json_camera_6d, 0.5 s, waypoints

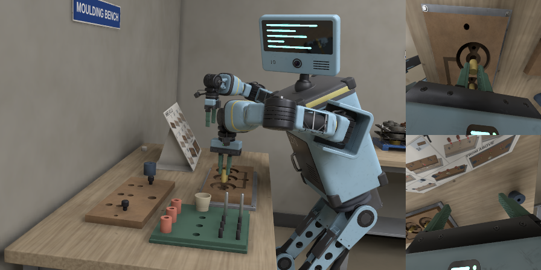R 39 -62 2130, -5 98 19, 25 -17 95, 110. L 81 138 1611, -6 98 19, -95 -12 29, 18. Base. Camera 519, 6 -98 -19
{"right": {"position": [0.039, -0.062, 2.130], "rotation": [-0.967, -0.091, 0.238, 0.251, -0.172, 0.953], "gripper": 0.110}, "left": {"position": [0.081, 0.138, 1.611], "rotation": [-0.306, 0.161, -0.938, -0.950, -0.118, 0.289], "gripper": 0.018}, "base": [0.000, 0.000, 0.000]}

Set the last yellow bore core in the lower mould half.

{"right": {"position": [0.039, -0.063, 2.130], "rotation": [-0.967, -0.090, 0.238, 0.251, -0.172, 0.953], "gripper": 0.110}, "left": {"position": [0.080, 0.155, 1.616], "rotation": [-0.314, 0.158, -0.936, -0.947, -0.114, 0.299], "gripper": 0.000}, "base": [0.000, 0.000, 0.000]}
